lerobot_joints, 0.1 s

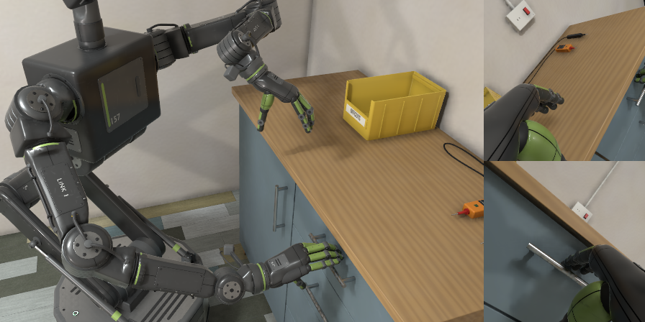R joints 49 28 -73 61 -153 -23 -150, 646 -53 32, 57 56 -60, 42 43 80, 96, tips 15 -12 123, 21 106 124, 4 106 125, -13 107 122, -28 104 102. L joints 108 39 -92 122 61 -91 95, 478 120 270, 15 -2 -99, -97 -21 -14, 96, tips 15 12 123, 21 -106 124, 4 -106 125, -13 -107 122, -28 -104 103. Torso joints 254. Camera 824 -786 814, -38 74 -55, 89 45 0
{"right_j1.pos": 49.2, "right_j2.pos": 27.8, "right_j3.pos": -72.6, "right_j4.pos": 60.8, "right_j5.pos": -152.8, "right_j6.pos": -23.2, "right_j7.pos": -149.6, "right_grip.pos": 100, "right_thumb_x.pos": 15.0, "right_thumb_y.pos": -12.1, "right_thumb_z.pos": 123.1, "right_index_x.pos": 21.1, "right_index_y.pos": 105.7, "right_index_z.pos": 124.2, "right_middle_x.pos": 4.1, "right_middle_y.pos": 106.4, "right_middle_z.pos": 124.9, "right_ring_x.pos": -12.5, "right_ring_y.pos": 106.7, "right_ring_z.pos": 121.6, "right_little_x.pos": -28.1, "right_little_y.pos": 104.4, "right_little_z.pos": 102.2, "left_j1.pos": 108.2, "left_j2.pos": 39.3, "left_j3.pos": -92.4, "left_j4.pos": 121.9, "left_j5.pos": 61.5, "left_j6.pos": -91.2, "left_j7.pos": 94.6, "left_grip.pos": 100, "left_thumb_x.pos": 14.9, "left_thumb_y.pos": 12.3, "left_thumb_z.pos": 122.9, "left_index_x.pos": 21.1, "left_index_y.pos": -105.5, "left_index_z.pos": 124.1, "left_middle_x.pos": 3.8, "left_middle_y.pos": -106.0, "left_middle_z.pos": 125.4, "left_ring_x.pos": -12.8, "left_ring_y.pos": -106.8, "left_ring_z.pos": 121.9, "left_little_x.pos": -28.2, "left_little_y.pos": -103.9, "left_little_z.pos": 102.5, "t1.pos": 254.3}

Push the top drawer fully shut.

{"right_j1.pos": 49.2, "right_j2.pos": 28.5, "right_j3.pos": -72.5, "right_j4.pos": 61.7, "right_j5.pos": -152.8, "right_j6.pos": -22.9, "right_j7.pos": -149.6, "right_grip.pos": 100, "right_thumb_x.pos": 14.9, "right_thumb_y.pos": -11.9, "right_thumb_z.pos": 123.1, "right_index_x.pos": 21.1, "right_index_y.pos": 105.6, "right_index_z.pos": 124.2, "right_middle_x.pos": 4.1, "right_middle_y.pos": 106.5, "right_middle_z.pos": 124.8, "right_ring_x.pos": -12.6, "right_ring_y.pos": 106.7, "right_ring_z.pos": 121.6, "right_little_x.pos": -28.2, "right_little_y.pos": 104.3, "right_little_z.pos": 102.2, "left_j1.pos": 108.2, "left_j2.pos": 39.3, "left_j3.pos": -92.4, "left_j4.pos": 121.9, "left_j5.pos": 61.5, "left_j6.pos": -91.2, "left_j7.pos": 94.7, "left_grip.pos": 100, "left_thumb_x.pos": 15.1, "left_thumb_y.pos": 11.7, "left_thumb_z.pos": 122.7, "left_index_x.pos": 21.2, "left_index_y.pos": -105.4, "left_index_z.pos": 124.4, "left_middle_x.pos": 3.8, "left_middle_y.pos": -106.2, "left_middle_z.pos": 125.4, "left_ring_x.pos": -12.7, "left_ring_y.pos": -105.9, "left_ring_z.pos": 122.0, "left_little_x.pos": -27.9, "left_little_y.pos": -103.6, "left_little_z.pos": 102.8, "t1.pos": 254.3}
